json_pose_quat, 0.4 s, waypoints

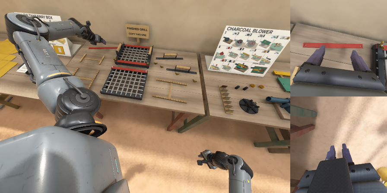R 554 -129 575, 0 0 -100, 0 -100 0, 24. L 130 984 915, 31 61 -73, 88 -48 -3, 80. Base. Head 68 60. Camera 185 62 1410, 19 46 -87, 93 -37 0
{"right": {"position": [0.554, -0.129, 0.575], "rotation": [0.002, 1.000, 0.000, 0.001], "gripper": 0.024}, "left": {"position": [0.130, 0.984, 0.915], "rotation": [0.200, -0.803, -0.469, -0.309], "gripper": 0.080}, "base": [0.000, 0.000, 0.000], "head": [1.187, 1.048]}

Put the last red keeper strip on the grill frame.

{"left": {"position": [0.137, 1.038, 0.899], "rotation": [0.240, -0.746, -0.514, -0.348]}}
